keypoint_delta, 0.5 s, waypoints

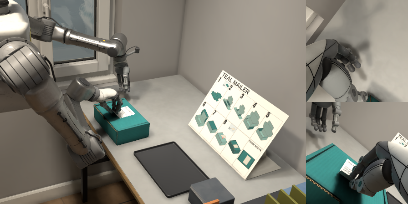R -106 934 1545, 26 94 20, 75 -33 58, 0, tips 17 44 134, 25 60 136, 6 60 135, -11 54 130. L -56 943 1770, 18 81 -56, 2 -57 -82, 54, tips 13 -16 134, 25 -86 135, 7 -85 135, -12 -86 131. Base. Camera 1775, 4 50 87, 100 -8 0

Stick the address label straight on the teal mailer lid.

R546506536385497397443527463t495473499i500517500m500517501r500521500 L500500500500498497500503504t499501500i500500500m500500500r500501500 B500500500
